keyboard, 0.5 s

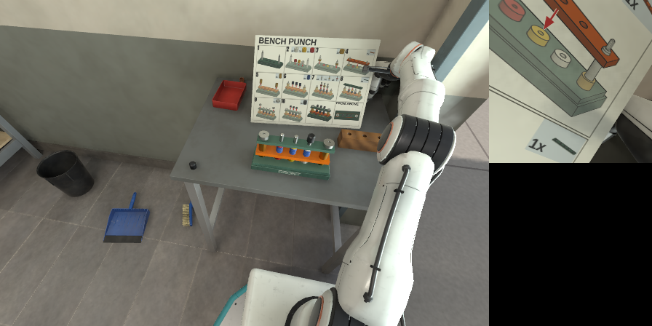R 515 570 832, 3 99 14, 20 -14 97, 19, tips 21 42 176, 33 83 178, 9 82 178, -14 57 94, -30 55 85. Base. Camera 597, 0 78 63, 100 0 0

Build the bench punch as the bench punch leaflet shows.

> x18 thumb 1 5 -1 index 0 -3 0 middle 0 -3 -1 ring 0 0 -3 little 0 0 -2
